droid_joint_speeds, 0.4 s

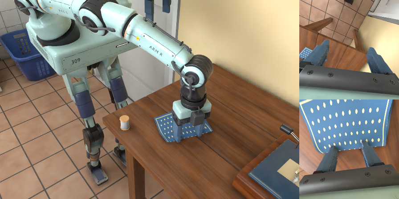R joints -15 80 -1 35 -21 68 41, 560 1 14, 0 0 -100, 32 95 0, 60. L joints -41 -10 -22 138 -29 58 51, 216 166 236, 0 0 -100, -26 97 0, 91. Torso joints 336. Camera 906 -421 591, -60 48 -64, 62 78 0

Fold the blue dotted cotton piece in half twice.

[0.23, -0.30, 0.04, 0.48, -0.09, -0.23, -0.56, 0.37, 0.00, 0.00, 0.00, 0.00, 0.00, 0.00, 0.00, 0.03, 0.000]
